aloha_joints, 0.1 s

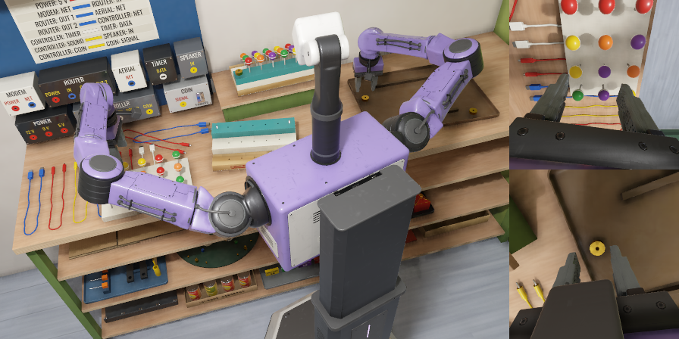R joints 134 70 32 94 -60 -80 66, 515 -472 67, 13 -6 -99, -45 -89 0, 44. L joints 128 54 47 79 82 102 -131, 561 399 170, 0 0 -100, -90 44 0, 66. Torso joints 705. Base. Camera -591 426 1159, 64 -25 -73, -46 -89 -9
[2.230, 0.936, 0.828, 1.380, 1.425, 1.772, -2.295, 0.70, 2.338, 1.225, 0.560, 1.639, -1.042, -1.399, 1.152, 0.47, 0.705, 0.000, 0.000, 0.000]

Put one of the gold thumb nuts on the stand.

[2.230, 0.936, 0.828, 1.380, 1.425, 1.772, -2.294, 0.70, 2.314, 1.228, 0.583, 1.619, -1.016, -1.406, 0.947, 0.47, 0.705, 0.000, 0.000, 0.000]
